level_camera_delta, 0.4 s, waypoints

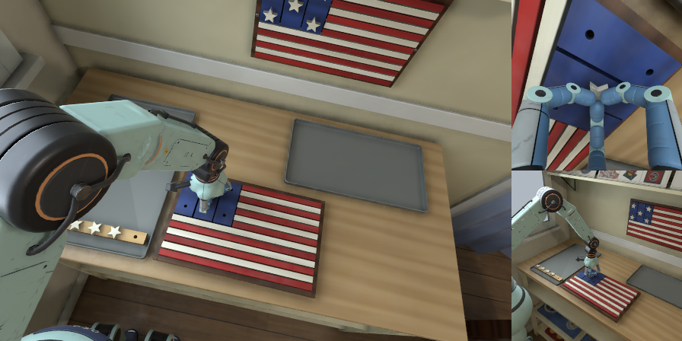R -48 773 316, 1 100 1, 21 -1 98, 5, tips 0 -10 130, 11 7 130, -7 4 130. Base. Camera 1647, 9 88 46, 99 -10 0

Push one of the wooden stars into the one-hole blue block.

R499518500499500501506t500498502i502501503m497502503 B500500500
